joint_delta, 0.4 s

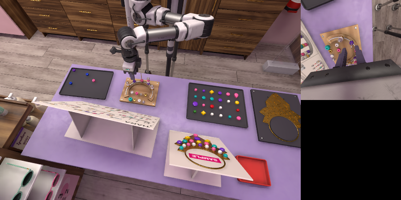R joints -79 99 74 127 73 97 29, 595 89 93, 0 0 -100, -98 -18 0, 25. Torso joints 595. Base. Camera 1027 354 714, -46 -19 -87, -35 93 -1

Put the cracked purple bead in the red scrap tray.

R497472555526551471490500
